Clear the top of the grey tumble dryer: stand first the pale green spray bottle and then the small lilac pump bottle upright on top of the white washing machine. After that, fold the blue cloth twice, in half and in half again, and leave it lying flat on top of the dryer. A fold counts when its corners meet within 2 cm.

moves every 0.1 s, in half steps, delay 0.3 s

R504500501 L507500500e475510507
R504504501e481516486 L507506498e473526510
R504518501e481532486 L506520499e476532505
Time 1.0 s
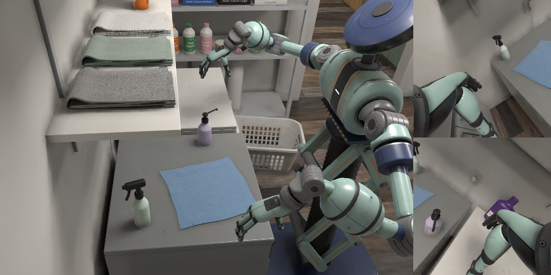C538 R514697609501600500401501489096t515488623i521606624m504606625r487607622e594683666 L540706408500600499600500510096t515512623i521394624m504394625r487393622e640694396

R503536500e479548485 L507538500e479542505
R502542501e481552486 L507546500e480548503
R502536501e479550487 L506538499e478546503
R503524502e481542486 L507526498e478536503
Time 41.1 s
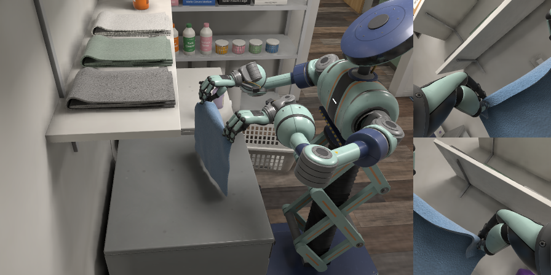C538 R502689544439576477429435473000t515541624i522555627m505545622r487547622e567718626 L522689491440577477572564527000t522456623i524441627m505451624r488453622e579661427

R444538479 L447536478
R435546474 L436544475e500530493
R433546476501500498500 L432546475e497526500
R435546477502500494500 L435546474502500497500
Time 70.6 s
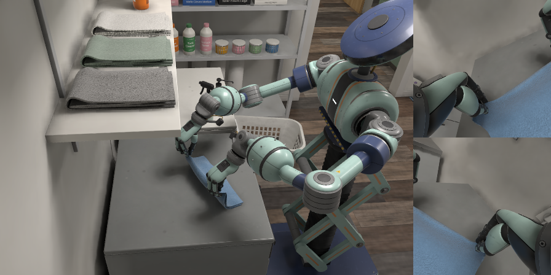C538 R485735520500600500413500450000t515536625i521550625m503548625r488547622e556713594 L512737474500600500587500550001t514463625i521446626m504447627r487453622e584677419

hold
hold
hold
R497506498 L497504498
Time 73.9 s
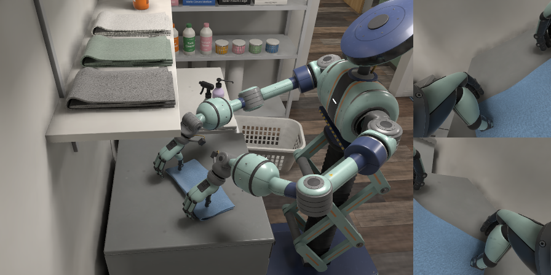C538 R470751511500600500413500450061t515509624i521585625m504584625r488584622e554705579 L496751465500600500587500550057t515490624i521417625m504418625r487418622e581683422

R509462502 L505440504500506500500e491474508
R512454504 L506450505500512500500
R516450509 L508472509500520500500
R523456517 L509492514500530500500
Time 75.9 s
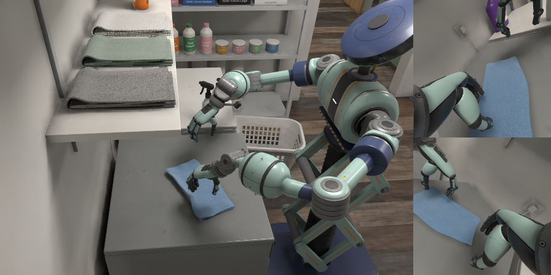C538 R505727541499600500413499450061t515509624i521585625m504584625r487585622e562709625 L503741479501600499586499449056t515489624i521418625m504418625r488417622e588679414

R550486540 L513502519502538501500
R542488534 L513502517500536500500
R533488527 L511502516500532500500
R524492518 L509500512500524500500e475514527
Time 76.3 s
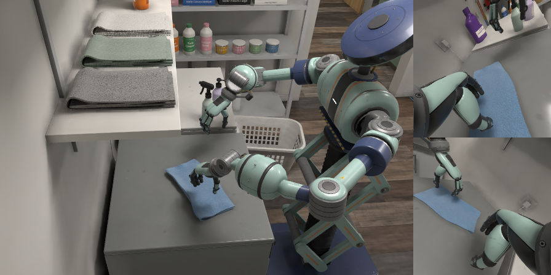C538 R516724550499600500413499450061t515509624i521585625m504584625r487585622e566709633 L505741482501600499570499429056t515489624i521418625m504418625r488417622e587681415

R514494511 L507500508500514500500e478504523
R508496506 L505498504500506500500e484506518
hold
hold
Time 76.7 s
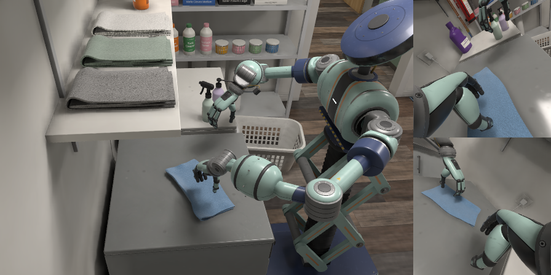C538 R522722555500600500413500450061t515509624i521585625m504584625r487585622e570709639 L506742486501600499552499415056t515489624i521418625m504418625r488417622e585683418

hold
L503508500
L501518498
L498532499
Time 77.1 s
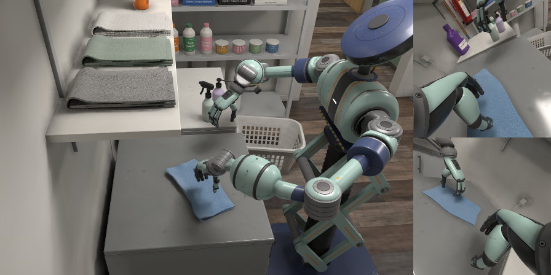C538 R523722556500600500413500450061t515509624i521585625m504584625r487585622e571708640 L507742486501600499550499413056t515489624i521418625m504418625r488417622e585683418

L498542499500498500500
L500542497
L501536498
L502524501
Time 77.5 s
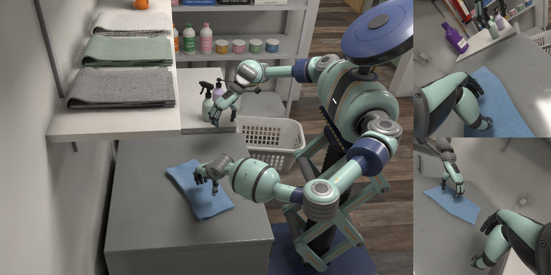C538 R523722556500600500413500450061t515509624i521585625m504584625r487585622e571708640 L506749486501600499550499414056t515489624i521418625m504418625r488417622e584686419

L506516499
L510508490499498502500
L518504476
L526504457
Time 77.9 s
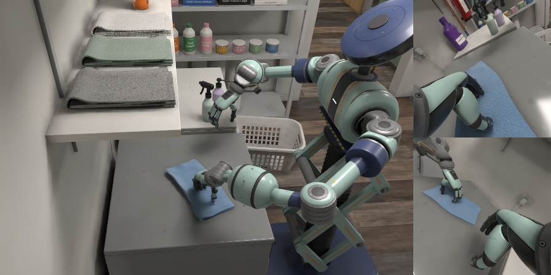C538 R523722556500600500413500450061t515509624i521585625m504584625r487585622e570708640 L506755485501600499551499414056t515489624i521418625m504418625r488417622e584689420

L536504444t500501500e524504478
L539504440e529500474
L541502438
R503498500 L541504438i501501501
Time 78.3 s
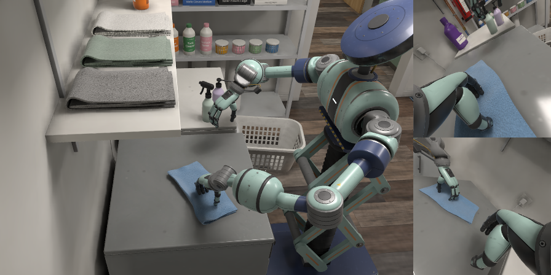C538 R523722556500600500413500450061t515509624i521585625m504584625r487585622e570708640 L509755480500600499551499414056t515488624i521417625m504417625r488417622e588689416

L541504438
L539504440
L538504438t500502500m500501501
L539504437i500502500
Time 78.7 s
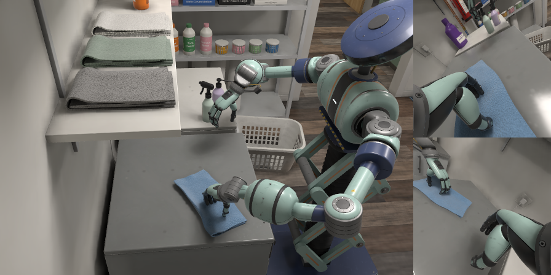C538 R523722556500600500413500450061t515509624i521585625m504584625r487585622e570708640 L517755465500600499551499414056t515488624i521417626m504417625r488417622e600688406

L539504440m500502501
L533504452e512500494
L523502465m500502500e500500500
L514492481i500501499e489498504
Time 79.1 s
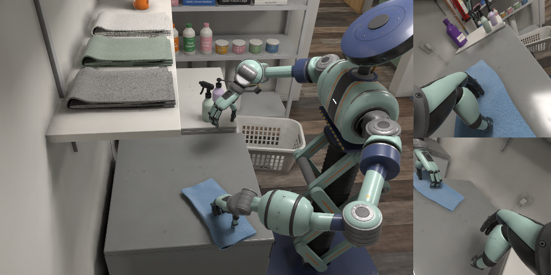C538 R523722556500600500413500450061t515509624i521585625m504584625r487585622e570708640 L525755453500600499551499414056t515489624i521418626m504417626r488417622e610688400

L509478492
L505456496500500500500
L507440498503500502500t500499500i500499500m500499499
L512450491508500506500
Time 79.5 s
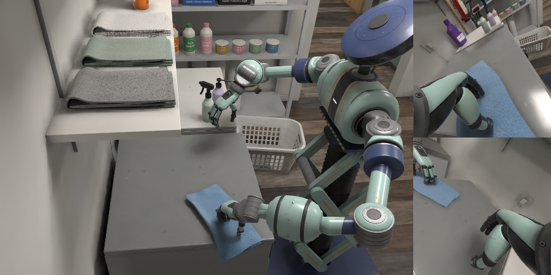C538 R523722556500600500413500450061t515509624i521585625m504584625r487585622e570708640 L527754448500600499551499414056t515489624i521419625m504418626r488417622e613687399

L516470482514500508500
L520490473523502512500
L523498465531502515500
L526502462533500517500
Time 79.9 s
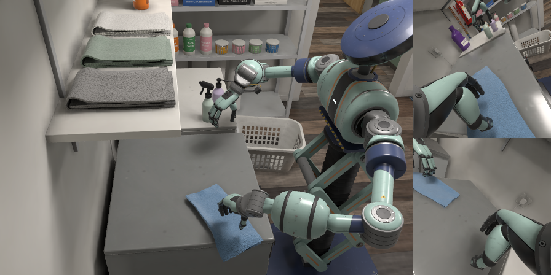C538 R523722556500600500413500450061t515509624i521585625m504584625r487585622e570708640 L528744447497600503551504414056t515489624i521418625m504418625r488417622e617684397

L527502460531498518500
L526504462533500519500
L524504461533500519500
L521502468525500516500
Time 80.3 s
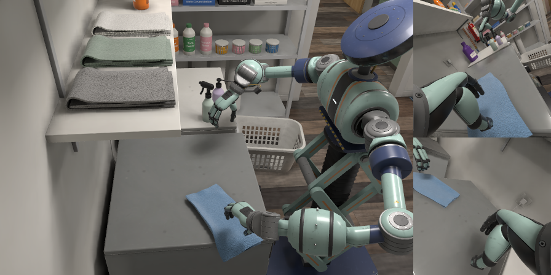C538 R523722556500600500413500450061t515509624i521585625m504584625r487585622e570708640 L533743440487596524549527417056t515489624i521418625m504418625r488417622e628686394

L515502476521500513500
L515502483517500510500e488532506
L515500483517500510500e494544508
L516502482517500510500e494556511
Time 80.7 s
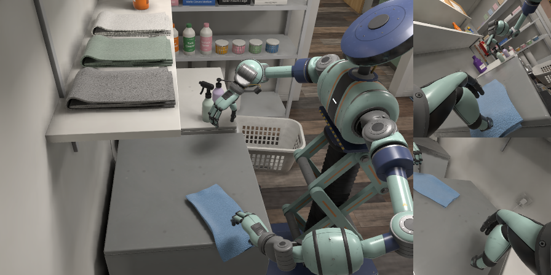C538 R523722556500600500413500450061t515509624i521585625m504584625r487585622e570708640 L537744433474586544544551426056t515489624i521418625m504418625r488417622e636688393

L515504479516500509500e495564514
L517504480516500509500e494566515
L519504477517500510500e496570519
L522504474521500513500e495578524
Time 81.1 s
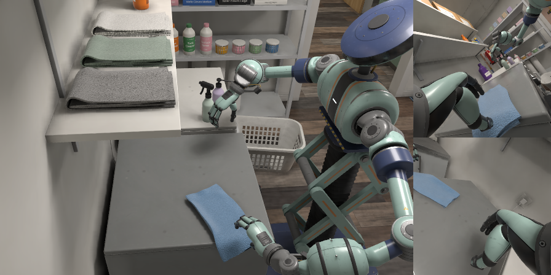C538 R523722556500600500413500450061t515509624i521585625m504584625r487585622e570708640 L538744430468579553540562432056t515489624i521418625m504418625r488417622e638693393

L523504472523500512500e493578527
L521504478519500511500e487566525
L514502488512500507500e480546520
L508500496e479528515
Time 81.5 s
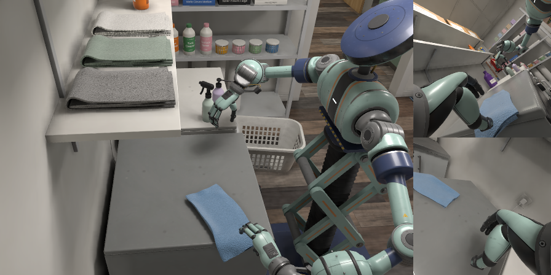C538 R523722556500600500413500450061t515509624i521585625m504584625r487585622e570708640 L541744425463568563534573441056t515489624i521418625m504418625r488417622e641703396

Le480520510
hold
hold
Li500499500
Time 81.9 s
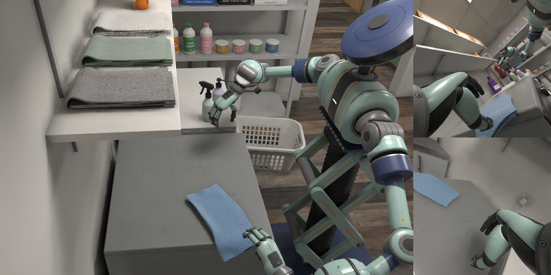C538 R523722556500600500413500450061t515509624i521585625m504584625r487585622e570708640 L543745423460561568531579447056t515489624i521418625m504418625r488417622e642711398

Lt500503501i499495501m500506498r500502499
Lt500510501i497488501m500521488r500517494
Lt500518500i495481500m501533470r501537475
Lt500519498i495482498m502531458r502538456
Lt500514498m502517467r500524456
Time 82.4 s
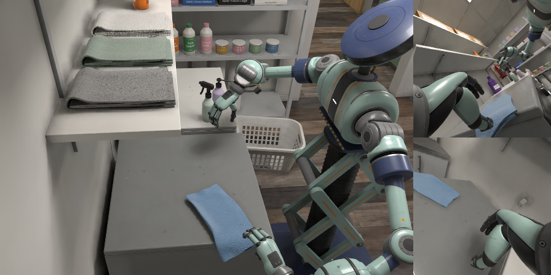C538 R523722556500600500413500450061t515509624i521585625m504584625r487585622e570708640 L543745423460561568532579447057t515491625i521415626m504421624r488419621e642711398

Lr500507474
Lm500502493r501500488
Lm500500495r501500495
L504500501t500498501i500502501r501499496
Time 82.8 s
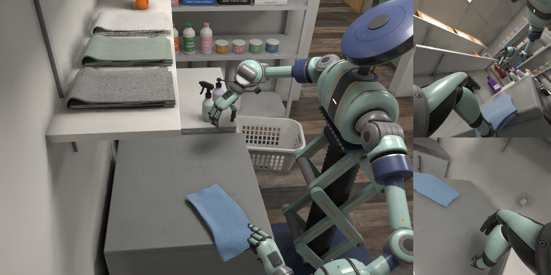C538 R523722556500600500413500450061t515509624i521585625m504584625r487585622e570708640 L543745423460561568532579447070t515511623i516396624m506456581r489461575e642711398

L503512502t500494501i500505501
L504528505t500491502i500508501e477546525
L501544508499498502500t500489501i499510500e473568537
L499554512t500489501i499510500e465574544
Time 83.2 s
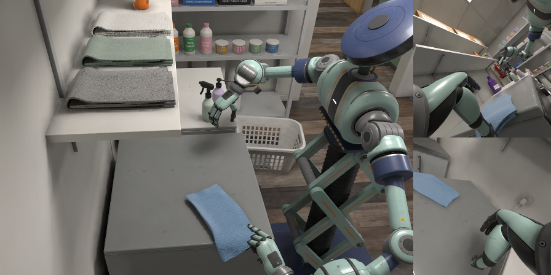C538 R523722556500600500413500450061t515509624i521585625m504584625r487585622e570708640 L543745423460561568531579447070t515512623i515397625m506457575r490460567e642711398

L492552521i500504500e460566545
L485542531t500496499i500504500e458556541
L483526537t500498498e460548538
L482512539t500502500i500505500e464540536
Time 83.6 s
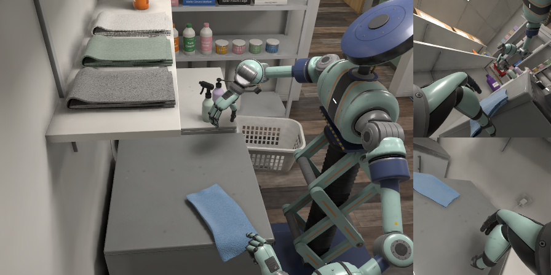C538 R523722556500600500413500450061t515509624i521585625m504584625r487585622e571708640 L541757426460561568531579447048t515497626i515410626m506456574r490460566e640724406

L483504537t500488500i501517499m500500497r500500498e466532532
L485500534t500499500i500499500m500500499r500501500
L489498529t500500499i500495500m500500501
L492498521t500502499i500492500m500500502r500500501
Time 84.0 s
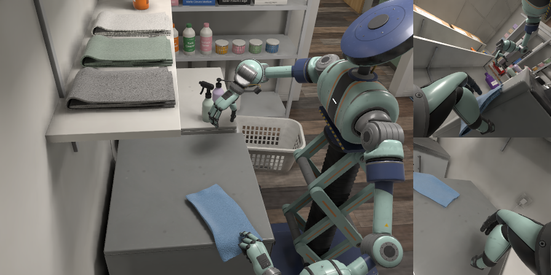C538 R523722556500600500413500450061t515509624i521585625m504584625r487585622e570708640 L537761433460561568531579447046t515496625i515414626m506456574r490460566e637730410

L496498512t500501500i500497500m500500501
hold
L504498501t500501500
hold
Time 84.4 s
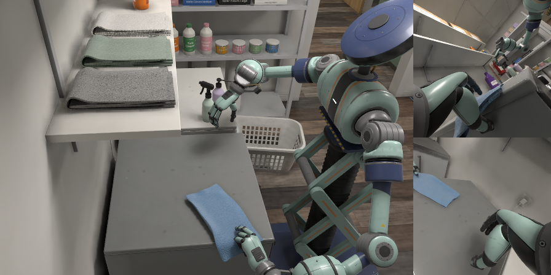C538 R523722556500600500413500450061t515509624i521585625m504584625r487585622e570708640 L534761438460562568531579447043t515493624i515414625m506456574r490460566e635733413

hold
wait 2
L506494499t500498500i500502500
L506492499t500496500i500504500
L505490496t500496500
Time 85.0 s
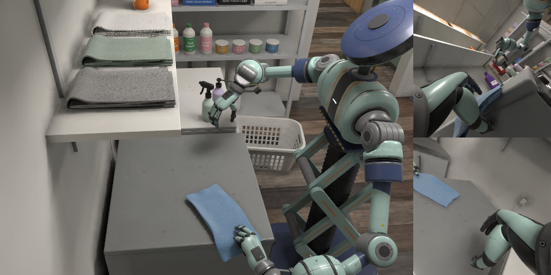C538 R523722556500600500413500450061t515509624i521585625m504584625r487585622e570708640 L534761438460562568531579447044t515494624i515412626m506456574r490460566e635734413

L505490496t500496500i500504500
L507490498t500496500i500504500
L506490499t500496500i500504500
L507490498t500497500i500504500
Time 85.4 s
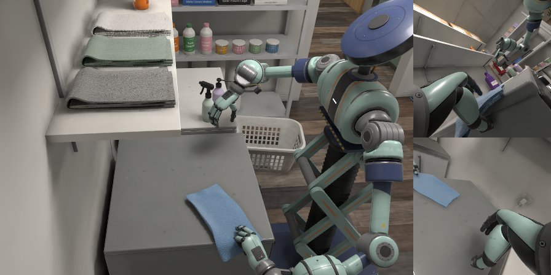C538 R523722556500600500413500450061t515509624i521585625m504584625r487585622e570708640 L534760438460562568531579447039t515491624i515416626m506456574r490460566e636733413

L507490498t500497500i500505500
L505490496t500497500i500505500
L504490498t500496500i500506500
L506490499t500496500i500506500
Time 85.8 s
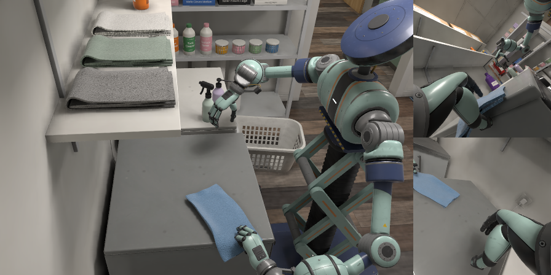C538 R523722556500600500413500450061t515509624i521585625m504584625r487585622e570708640 L535758437460562568531579447033t515486624i515421626m506456574r490460566e636732412

L507492498t500496500i500506500
L507490498t500496500i500506500
L505490496t500496500i500506500
L505490496t500495500i500506500
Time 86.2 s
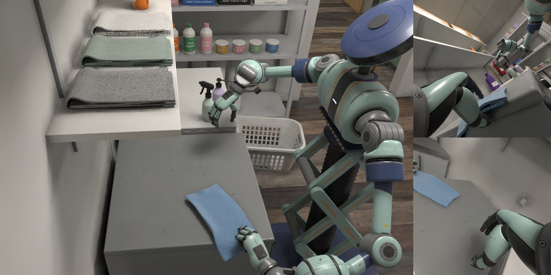C538 R523722556500600500413500450061t515509624i521585625m504584625r487585622e570708640 L535756436460562568531579447025t515482624i515428626m506457574r490460566e637732411

L505490496t500495500i500506500
Lt500495500i500506500
L506496499t500495500i500507500
L507498498t500495500i501507500
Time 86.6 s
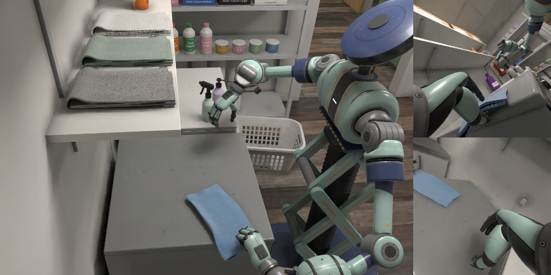C538 R523722556500600500413500450061t515509624i521585625m504584625r487585622e570708640 L535755436460562568531579447016t515477625i515435626m506457574r490460566e638731411

Lt500495500i501507500
L507500498t500495500i501507500
L507500498t500495500i501507499
L505498496t500494500i501507498
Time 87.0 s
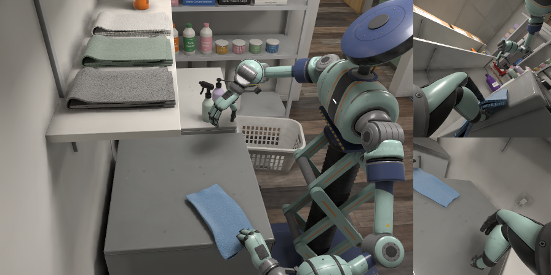C538 R523722556500600500413500450061t515509624i521585625m504584625r487585622e570708640 L536754435460561568531579447006t515471625i516444626m506457574r490460566e638731410

L505498496t500493499i501506498
Lt500492499
L507498498t500491497i501508497
L507498498t502479492i504522491m500500497r500500497
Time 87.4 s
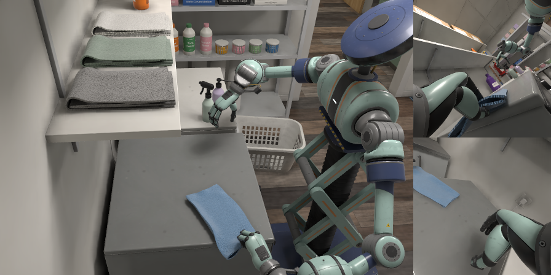C538 R523722556500600500413500450061t515509624i521585625m504584625r487585622e570708640 L536754434460561568531579447001t515467625i517447626m506457574r490460566e638731410

L507498498t504467485i507534482
Lt505464482i508537479m500500497r500500497
Lm500500497r500500497
Lm500500497r500500497
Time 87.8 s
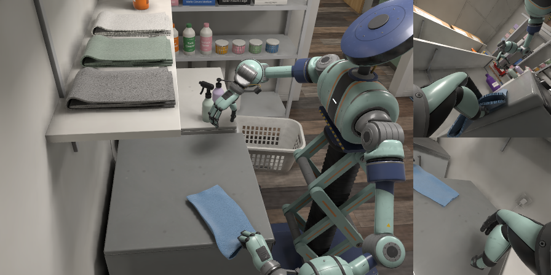C538 R523722556500600500413500450061t515509624i521585625m504584625r487585622e570708640 L537754434460561568531579447000t515466625i517448626m506456572r490460564e638730410

Lm500500497r500500497
L502492504498500499500t505463482m500500497r500500497
L498484509497500498500i508536479m500500497
L497472515495500496500m500500497r500499497
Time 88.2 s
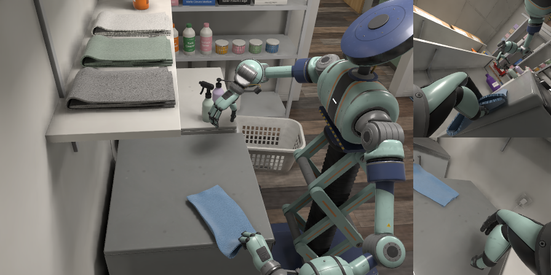C538 R523722556500600500413500450061t515509624i521585625m504584625r487585622e570708640 L537754434460561568531579447000t515466625i517448626m506456569r490460560e638730410

L495464516492500497500m500500497
L497468515492500497500
L499478512m500499498r500499499e478488493
L501488506498500499500r500498499e478494499
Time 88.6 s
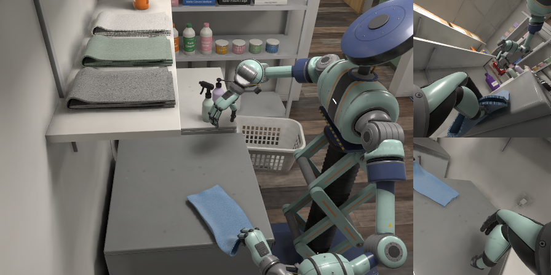C538 R523722556500600500413500450061t515509624i521585625m504584625r487585622e570708640 L536750436461564566533577445000t515466625i517449626m506456565r490459557e639729409

Lm500499499
hold
hold
hold
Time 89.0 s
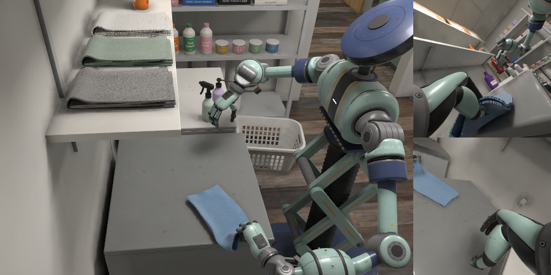C538 R523722556500600500413500450061t515509624i521585625m504584625r487585622e570708640 L534747437462567564534574443000t515466625i517449626m506455563r490457556e639725406

hold
L500490510497500498500
L493478522491500496500
L484462535485500494500
L477452548481500489500
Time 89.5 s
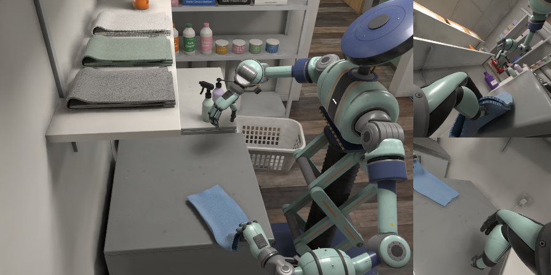C538 R523722556500600500413500450061t515509624i521585625m504584625r487585622e570708640 L534746438463568564535574442000t515466625i517449626m506455563r490457556e639725406

L471446556478500486500
L469446559477498488500
L469448562477498488500
L469454562475500487500
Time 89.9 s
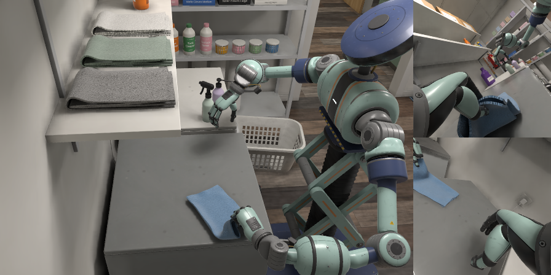C538 R523722556500600500413500450061t515509624i521585625m504584625r487585622e570708640 L530739446468576556539565434000t515466625i517449626m506455563r490457556e636720404

L468470561477500488500
L469488559477498488500
L470508557478498489500
L472518551480500490500e420500538
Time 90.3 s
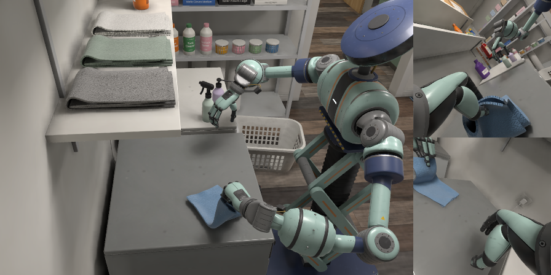C538 R523722556500600500413500450061t515509624i521585625m504584625r487585622e570708640 L522730458476588541545548424000t515467625i517449625m506455563r490457556e625712402

L479520542484500491500
L487514528489500494500
L495508514494500498500
hold
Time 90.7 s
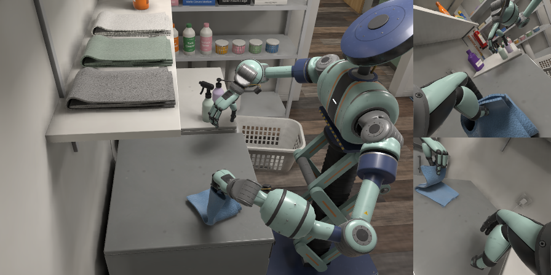C538 R523722556500600500413500450061t515509624i521585625m504584625r487585622e570708640 L516732469484595527548532418000t515467625i517450625m506455563r490457556e611711407

L504498501
hold
hold
hold
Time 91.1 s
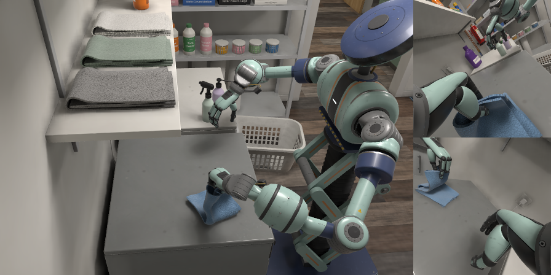C538 R523722556500600500413500450061t515509624i521585625m504584625r487585622e570708640 L514734472486596524549528417000t515467625i517450625m506455563r490457556e606710409

hold
hold
hold
hold
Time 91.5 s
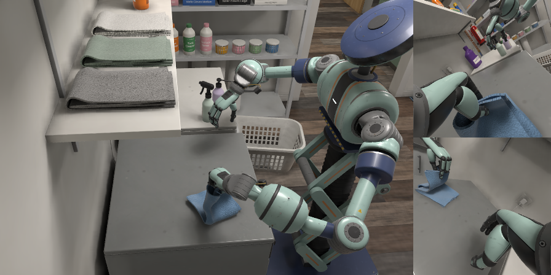C538 R523722556500600500413500450061t515509624i521585625m504584625r487585622e570708640 L514734472486596524549528417000t515467625i517450625m506455563r490457556e606710409

hold
L500506507498500499500
L495514514497500498500
L491520523494500495500
L489526529491498496500
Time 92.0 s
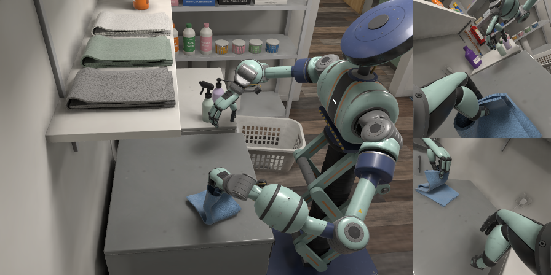C538 R523722556500600500413500450061t515509624i521585625m504584625r487585622e570708640 L514735472486596523549527417000t515467625i517450625m506455563r490457556e606711409

L487528531491498496500
L489528529491500496500
L488524526489500494500
L489524524489500494500
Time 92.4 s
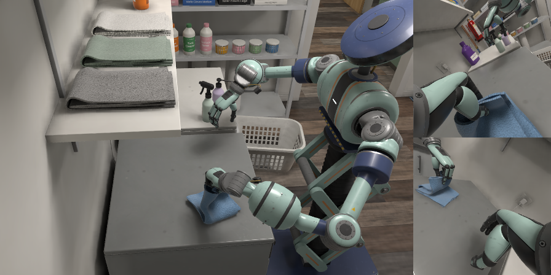C538 R523722556500600500413500450061t515509624i521585625m504584625r487585622e570708640 L511741477489598518550521416000t515467625i517450625m506455563r490457556e601712413

L495520521491500496500
L497514515492500497500
L500506507
hold
